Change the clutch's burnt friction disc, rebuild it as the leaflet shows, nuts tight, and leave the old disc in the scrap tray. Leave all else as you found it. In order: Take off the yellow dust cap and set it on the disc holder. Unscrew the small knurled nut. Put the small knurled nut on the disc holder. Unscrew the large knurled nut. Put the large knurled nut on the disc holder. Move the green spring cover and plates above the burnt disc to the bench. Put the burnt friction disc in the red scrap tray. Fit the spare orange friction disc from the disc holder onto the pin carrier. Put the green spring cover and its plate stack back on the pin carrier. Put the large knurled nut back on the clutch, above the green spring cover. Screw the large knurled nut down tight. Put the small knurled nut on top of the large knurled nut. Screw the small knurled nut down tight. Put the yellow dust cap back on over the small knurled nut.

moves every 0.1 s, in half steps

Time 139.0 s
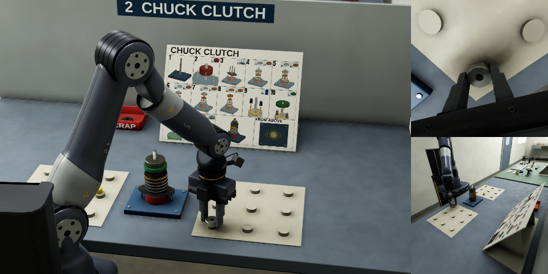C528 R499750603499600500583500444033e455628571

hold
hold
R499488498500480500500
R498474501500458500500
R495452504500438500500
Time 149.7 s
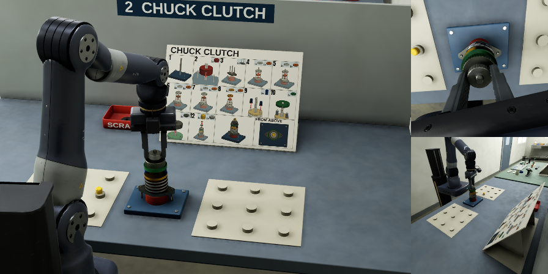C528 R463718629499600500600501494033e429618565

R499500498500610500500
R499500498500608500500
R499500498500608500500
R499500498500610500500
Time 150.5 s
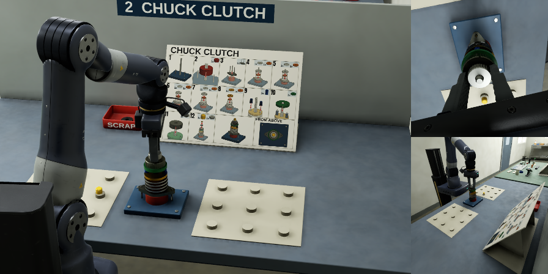C528 R463718629499600500485499401033e429618565

R499500498500610500500
R499500498500608500500
R499500498500608500500
R499500498500608500500
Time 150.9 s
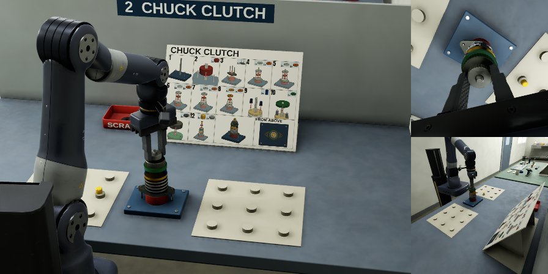C528 R463718629499600500417499445033e429618565

R499500498500608500500
R499500498500608500500
R499500498500602500510
R499500498500562500508
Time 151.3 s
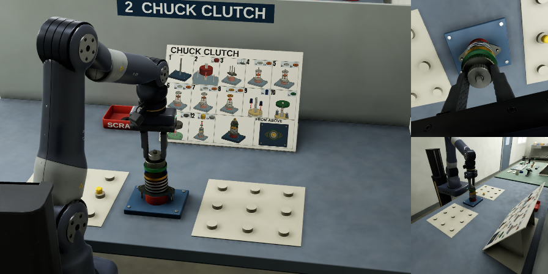C528 R463718629499600500402499522039e429618565

hold
R500498500500502500500
hold
hold
hold
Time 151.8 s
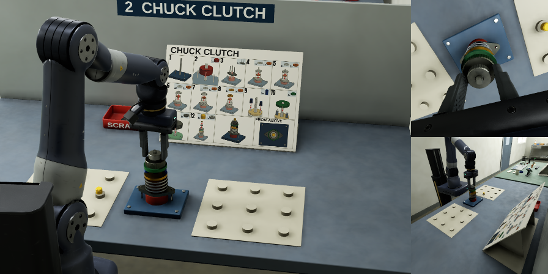C528 R463718629499600499405500530041e429618565

R502500499500454500500
R502500499500408500500
R500500500500394500500
R500498500500392500500
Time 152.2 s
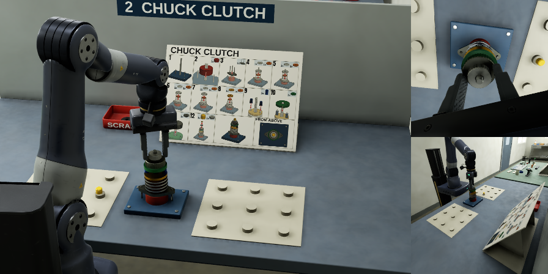C528 R463718629499600499406499467041e429618565

R500498500500392500500
R499500498500392500500
R499500498500392500500
R502500499500392500500
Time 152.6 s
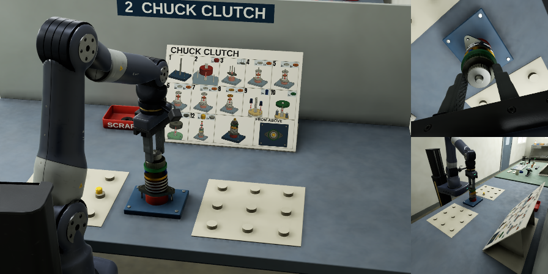C528 R463718629500600499460499408041e429618565

R502500499500392500500
R500500500500390500500
R499498498500390500500
R499498498500390500500
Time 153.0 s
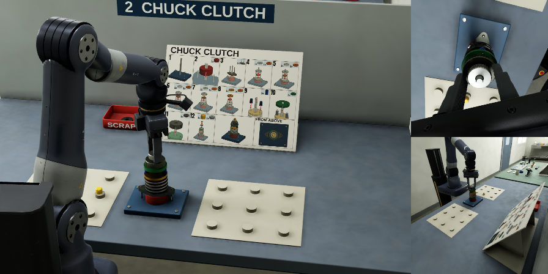C528 R463718629500600500541500409041e429618565

R499500498500392500500
R500500500500392500500
R500500500500392500500
R500500500500392500500
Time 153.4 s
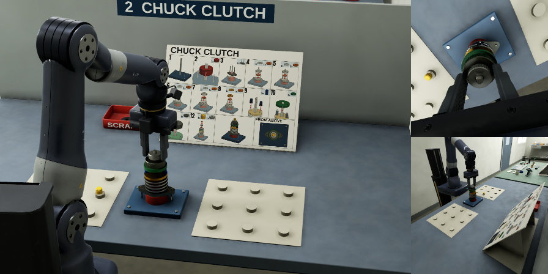C528 R463718629499600500595501468041e429618565

R501500498500392500500
R501498498500392500500
R500498500500390500500
R500500500499392498500
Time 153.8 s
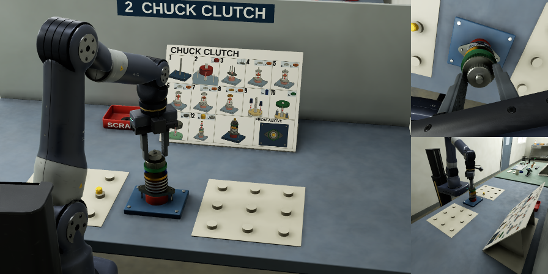C528 R463718629499600500588501548041e429618565

R500500500499390498500
R499498498500398500500
R499500498500438500500
hold
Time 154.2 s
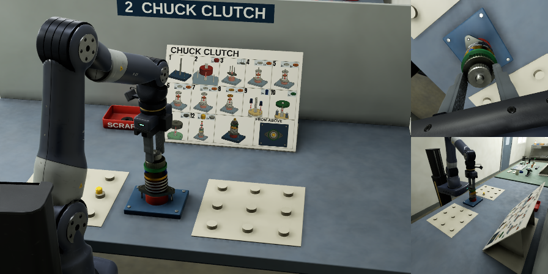C528 R463718629499600500547501588041e429618565

R500500500
R500498500500500500479
hold
hold
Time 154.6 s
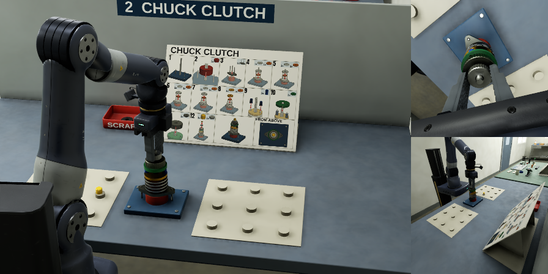C528 R463718629500600500545501589033e429618565

hold
R502500499500508500500
R502500499500546500500
R502500499500588500500
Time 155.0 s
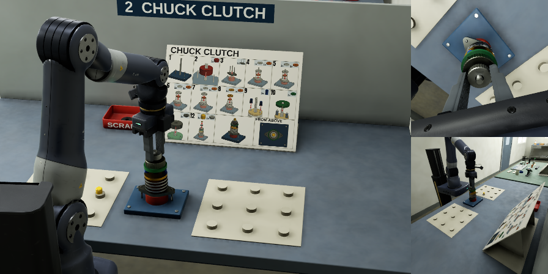C528 R463718629499600500566501575032e429618565

R499500498500606500500
R499500498500608500500
R499500498500608500500
R499500498500608500500
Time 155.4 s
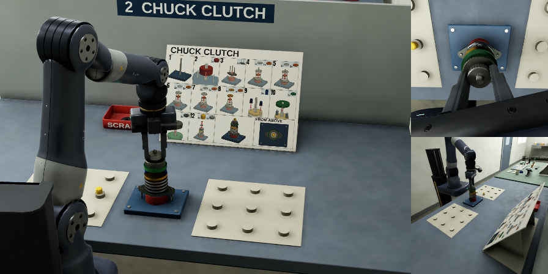C528 R463718629500600499600500503032e429618565

R499500498500608500500
R499500498500610500500
R499500498500610500500
R499500498500608500500
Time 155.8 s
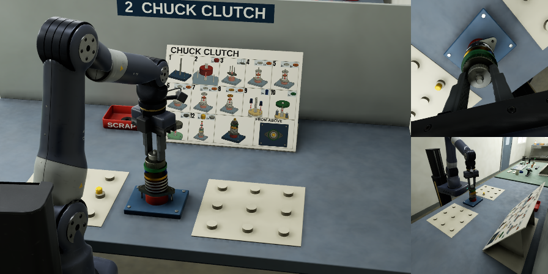C528 R463718629500600499577500437032e429618565

R499500498500610500500
R499500498500610500500
R499500498500608500500
R500500500500608500500
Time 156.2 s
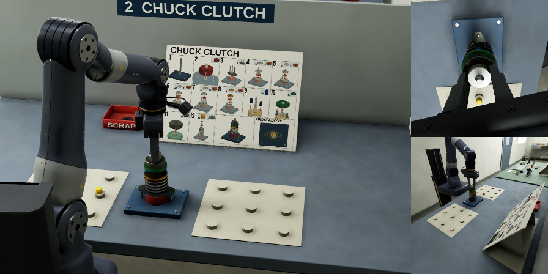C528 R463718629499600499495499400032e429618565

R500500500500610500500
R500500500502608499500
R500500500500608500500
R500500500500610500500
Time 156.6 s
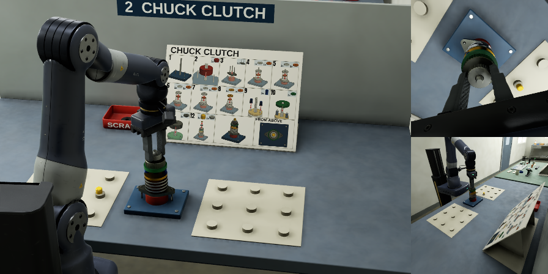C528 R463718629499600499423499436032e429618565

R500500500500610500500
R500500500500608500500
R500500500500608500500
R500500500500602500510
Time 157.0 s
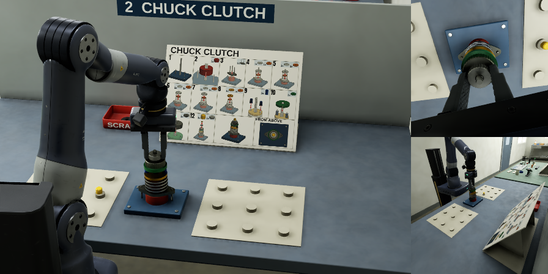C528 R463718629499600500401499512032e429618565

R500500500500562500509
R500500500500524500500
hold
hold
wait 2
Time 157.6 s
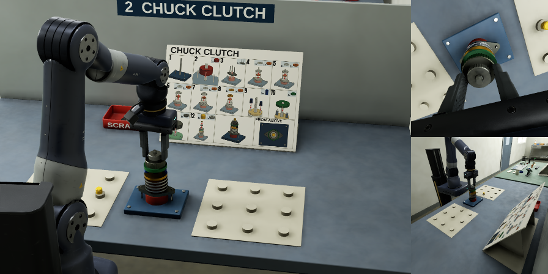C528 R463718629499600500405499531041e429618565

hold
hold
R501498498500456500500
R501498498500412500500
R499500498500398500500
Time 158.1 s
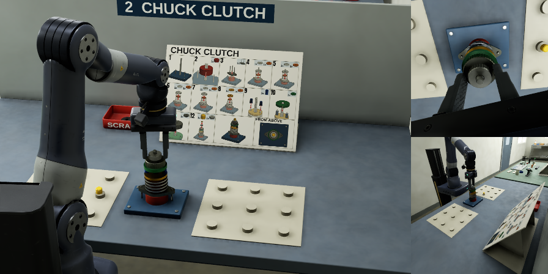C528 R463718629499600500400499499041e429618565

R500500500500398500500
R500500500500396500500
R500500500500398500500
R499500498500398500500
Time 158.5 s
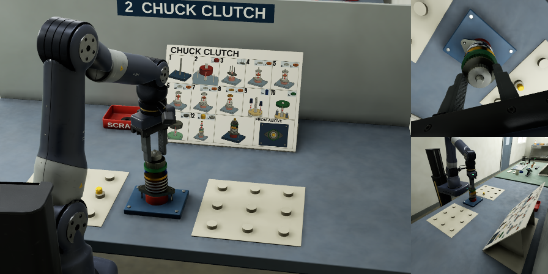C528 R463719629500600499437499422041e429618565

R499498498500398500500
R500498500500398500500
R500500500500396500500
R500500500500398500500
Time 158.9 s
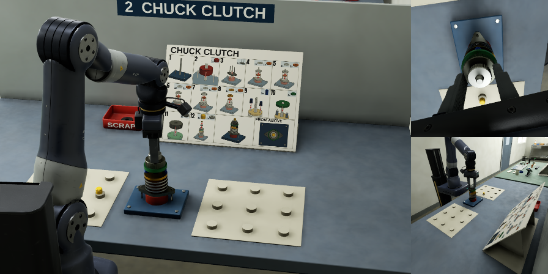C528 R463718629500600500510500400041e429618565

R501500498500396500500
R501500498500398500500
R499500498500398500500
R500498500500398500500
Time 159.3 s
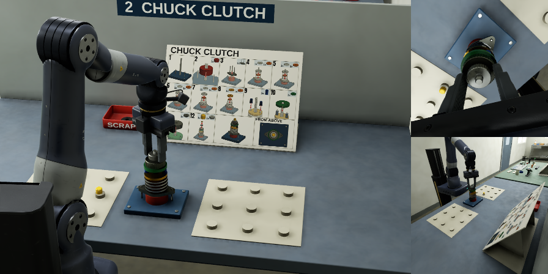C528 R463719629500600500571500429041e429618565

R500498500500398500500
R500500500500398500500
R499500498500398500500
R499500498500398500500
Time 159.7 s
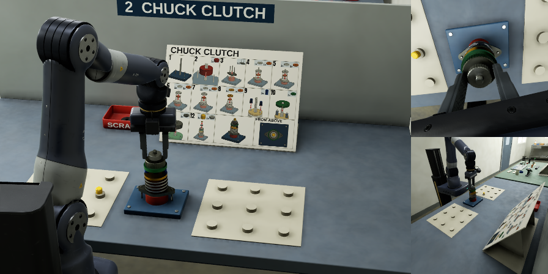C528 R463718629499600500600501499041e429618565

R500498500500396500500
R502500499500398500500
R502500499500398500500
R499500498499398498500
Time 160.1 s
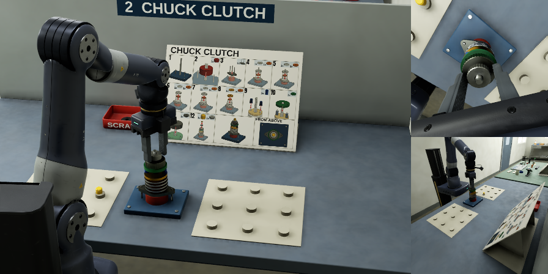C528 R463718629499600500565501576041e429618565

R499498498499398498500
R500498500500398500500
R500500500500404500500
R499500498500442500500
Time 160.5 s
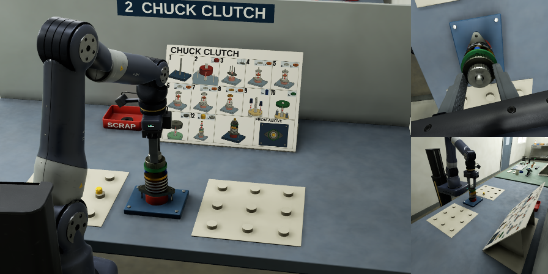C528 R463719629500600499499501600041e429618565

R499500498500480500500
hold
R500500500500500500479
hold
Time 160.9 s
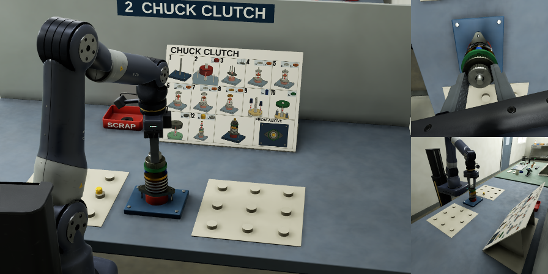C528 R463719629500600499495501600034e429618565

hold
hold
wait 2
R502498499500546500500
R502498499500592500500
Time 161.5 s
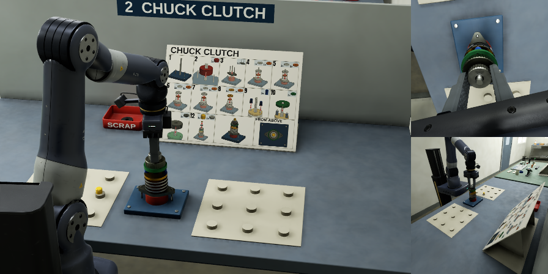C528 R463719629499600499508501600033e429618565

R502498499500608500500
R501498498500610500500
R499498498502608499500
R499498498500608500500
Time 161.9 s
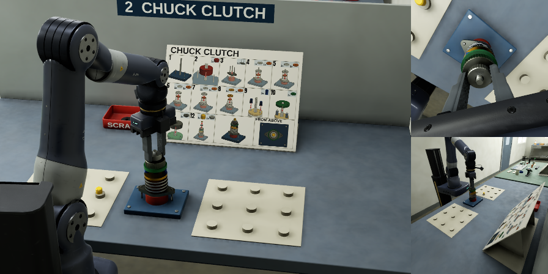C528 R463719629499600499579501562033e429618565

R499498498500610500500
R501498498500610500500
R501498498500610500500
R499498498500610500500
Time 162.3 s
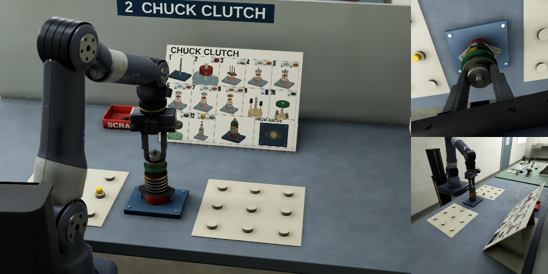C528 R463719629499600500599501484033e429618565

R499498498500610500500
R499498498500608500500
R499498498500608500500
R499498498500608500500
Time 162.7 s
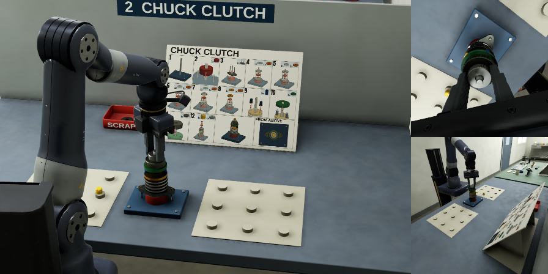C528 R463719629499600500555500416033e429618565

R499498498500608500500
R499498498500608500500
R499498498500610500500
R499498498500610500500
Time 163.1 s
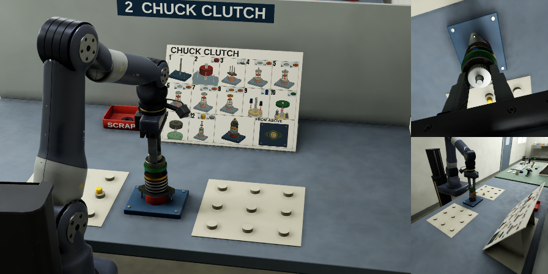C528 R463719629499600500475500403033e429618565

R499498498500608500500
R500498500500608500500
R500498500500608500500
R500498500500602500500
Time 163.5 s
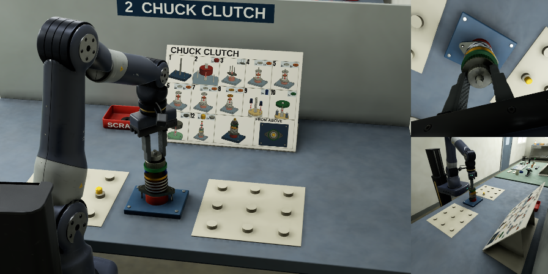C528 R463719629499600500413499451033e429618565

R500498500500566500500
hold
hold
hold
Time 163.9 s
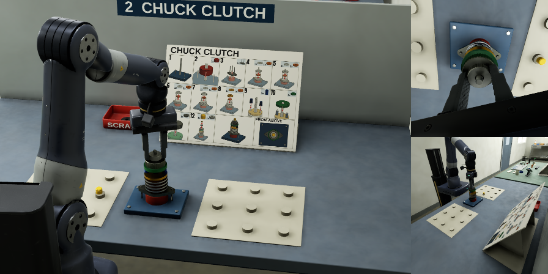C528 R463719629499600499402499478032e429618565

R501500498500528500500
R501500498500550500500
R500500500500540500500
hold
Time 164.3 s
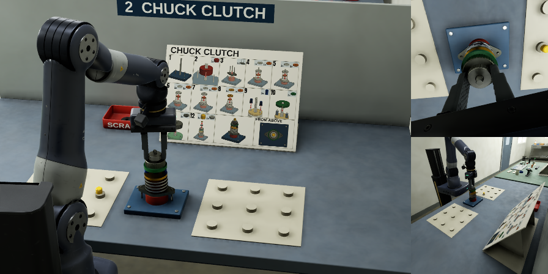C528 R463719629499600499400499499034e429618565

hold
hold
R499500498502504499510
hold
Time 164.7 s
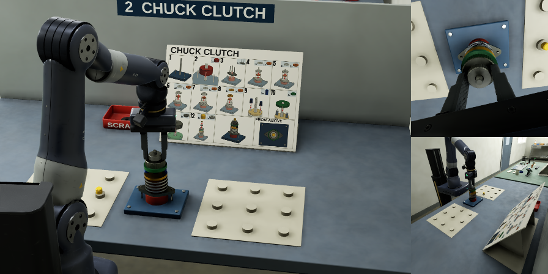C528 R463719629499600500400499502036e429618565

hold
R502498499
R502494499500492500500
R500486500500474500500
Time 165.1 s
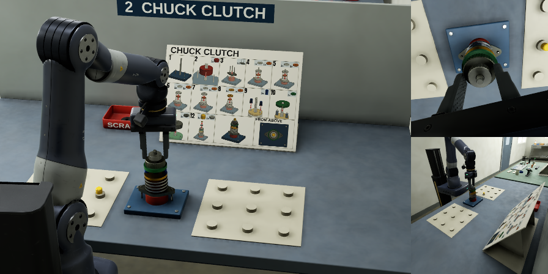C528 R463718629500600500400500498043e429618565

R500476500500454500500
R499466498500436500500
R496458499500426500500
R490454503500422500500
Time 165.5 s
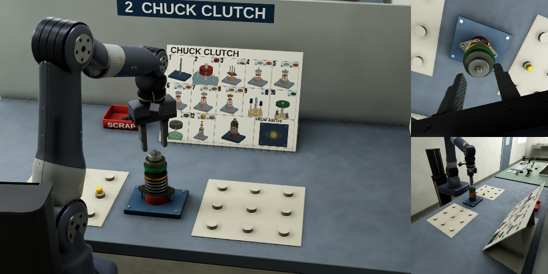C528 R463710629499600500413500451043e427617562

R476468505500420500491
R457492511500422500500
R441520514500422500500
R434544518500422500500
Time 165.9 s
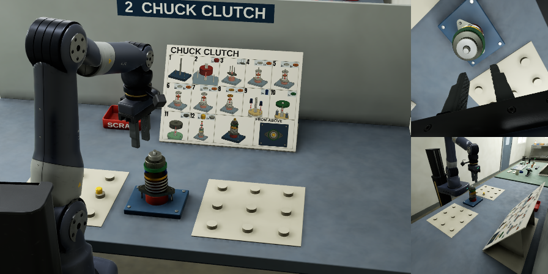C528 R453711632500600500457500410034e425616561

R429560520500420500500
R430566517500422500500
R434568516500422500500
R438570515501422502500
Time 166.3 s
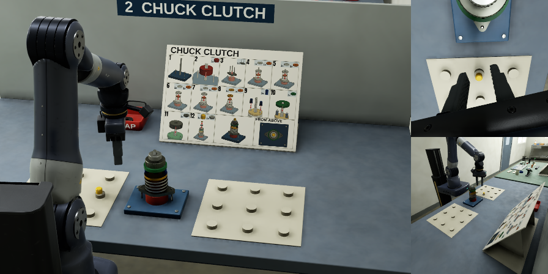C528 R437726636500600499516499401034e423618568

R438572515501422502500
R441568514501422502500
R454556512501432502500
R467538508502446499500
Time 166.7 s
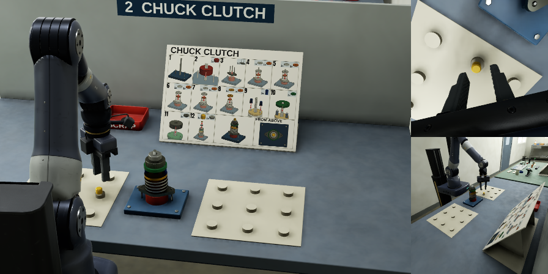C528 R426739639499600499565500424034e421622578

R482520503502468499500
R494508500501486502500
hold
hold
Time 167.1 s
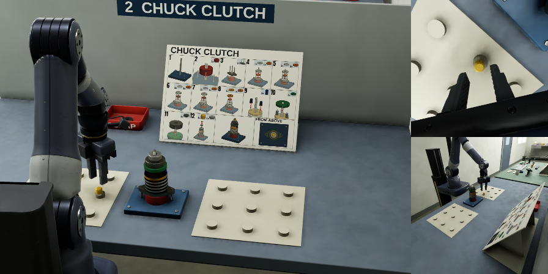C528 R424741639499600500572501431034e420622580

hold
R499514498
R499530498
R500538500
R500534500
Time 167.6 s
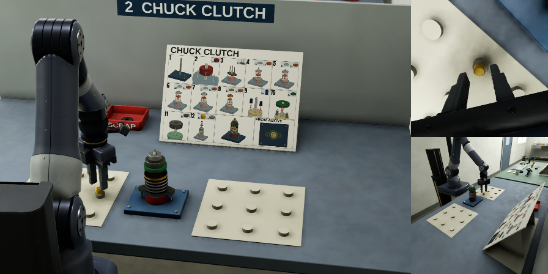C528 R424747639499600500572501431034e421624584

R499524498
R501514498
R501506498
hold
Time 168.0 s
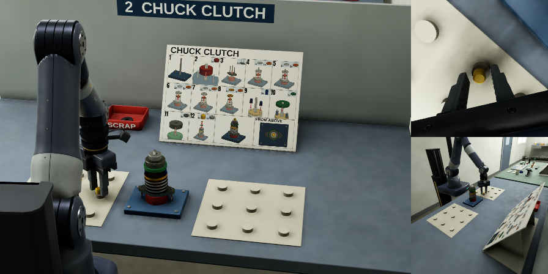C528 R424751639499600500572501431034e421626587

hold
R500498500500500500473
hold
hold
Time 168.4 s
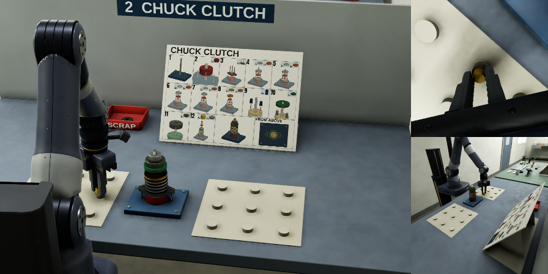C528 R424750639499600500572500431017e421626587

R501500498
hold
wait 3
R500488500
R502474499
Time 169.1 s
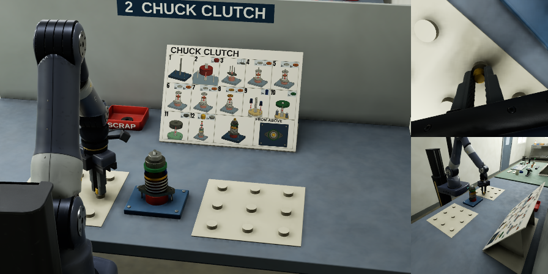C528 R424750639499600500572500431017e421625586

R506452498500498500500
R511434496500494500500
R525422492500492500500
R538418488500490500500
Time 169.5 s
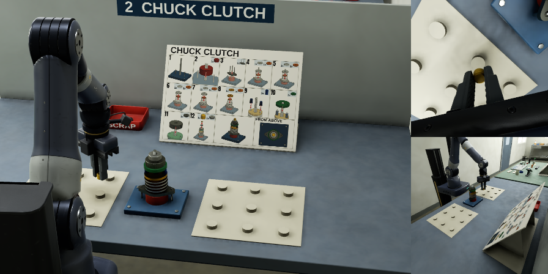C528 R427737638499600500575501434017e421621577

R550418485499490498500
R558424484499488498500
R564430483500488500500
R568436483500490500500
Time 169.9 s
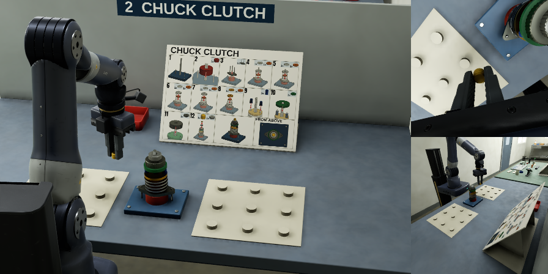C528 R439719635499600500580501441017e422617565

R573442480498490499500
R577450478498488499500
R577462478499488498500
R571478480499490498500
